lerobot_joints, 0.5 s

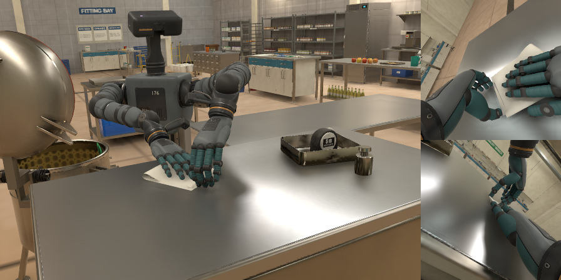R joints 90 -18 -94 51 -122 35 -140, 523 288 1122, 25 27 -93, 62 69 36, 30, tips 55 104 74, 27 144 96, 4 154 101, -17 145 97, -40 123 86. L joints -58 134 45 50 128 -52 -22, 595 394 1185, 2 8 -100, -98 21 0, 60, tips 15 -9 125, 21 -84 125, 4 -84 125, -13 -84 122, -28 -87 109. Torso joints 845. Camera 1368 670 1509, -91 -32 -28, -32 95 -4
{"right_j1.pos": 89.5, "right_j2.pos": -18.4, "right_j3.pos": -94.2, "right_j4.pos": 51.2, "right_j5.pos": -121.6, "right_j6.pos": 34.7, "right_j7.pos": -139.7, "right_grip.pos": 31, "right_thumb_x.pos": 55.1, "right_thumb_y.pos": 103.8, "right_thumb_z.pos": 74.4, "right_index_x.pos": 27.3, "right_index_y.pos": 143.6, "right_index_z.pos": 96.4, "right_middle_x.pos": 4.5, "right_middle_y.pos": 153.8, "right_middle_z.pos": 101.2, "right_ring_x.pos": -17.5, "right_ring_y.pos": 144.6, "right_ring_z.pos": 96.8, "right_little_x.pos": -39.7, "right_little_y.pos": 122.6, "right_little_z.pos": 85.6, "left_j1.pos": -58.5, "left_j2.pos": 133.9, "left_j3.pos": 45.4, "left_j4.pos": 49.5, "left_j5.pos": 127.7, "left_j6.pos": -52.4, "left_j7.pos": -22.0, "left_grip.pos": 63, "left_thumb_x.pos": 14.8, "left_thumb_y.pos": -9.0, "left_thumb_z.pos": 124.6, "left_index_x.pos": 21.0, "left_index_y.pos": -84.2, "left_index_z.pos": 124.7, "left_middle_x.pos": 4.3, "left_middle_y.pos": -84.0, "left_middle_z.pos": 125.3, "left_ring_x.pos": -12.6, "left_ring_y.pos": -84.4, "left_ring_z.pos": 121.5, "left_little_x.pos": -27.7, "left_little_y.pos": -87.1, "left_little_z.pos": 109.4, "t1.pos": 845.1}

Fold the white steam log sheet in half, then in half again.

{"right_j1.pos": 89.2, "right_j2.pos": -20.2, "right_j3.pos": -93.9, "right_j4.pos": 47.4, "right_j5.pos": -118.5, "right_j6.pos": 34.7, "right_j7.pos": -143.5, "right_grip.pos": 28, "right_thumb_x.pos": 55.9, "right_thumb_y.pos": 103.9, "right_thumb_z.pos": 74.2, "right_index_x.pos": 26.3, "right_index_y.pos": 142.6, "right_index_z.pos": 97.4, "right_middle_x.pos": 4.2, "right_middle_y.pos": 148.8, "right_middle_z.pos": 106.6, "right_ring_x.pos": -17.5, "right_ring_y.pos": 144.6, "right_ring_z.pos": 97.8, "right_little_x.pos": -39.7, "right_little_y.pos": 122.6, "right_little_z.pos": 85.7, "left_j1.pos": -59.2, "left_j2.pos": 134.1, "left_j3.pos": 45.5, "left_j4.pos": 48.9, "left_j5.pos": 128.0, "left_j6.pos": -52.6, "left_j7.pos": -22.5, "left_grip.pos": 63, "left_thumb_x.pos": 14.8, "left_thumb_y.pos": -9.0, "left_thumb_z.pos": 124.6, "left_index_x.pos": 22.0, "left_index_y.pos": -85.2, "left_index_z.pos": 125.7, "left_middle_x.pos": 4.3, "left_middle_y.pos": -84.2, "left_middle_z.pos": 125.3, "left_ring_x.pos": -12.6, "left_ring_y.pos": -84.6, "left_ring_z.pos": 121.5, "left_little_x.pos": -27.6, "left_little_y.pos": -87.1, "left_little_z.pos": 109.4, "t1.pos": 844.7}
